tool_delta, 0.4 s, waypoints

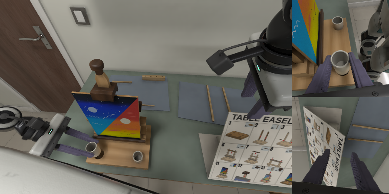R 264 241 180, 42 89 17, 11 -23 97, 49. L -205 475 144, 70 71 -8, -7 -4 -100, 39. Base. Head 15 50. Camera 1365, 0 77 64, 100 0 0

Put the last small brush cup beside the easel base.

R500500500 L490500518502501504461 B500500500
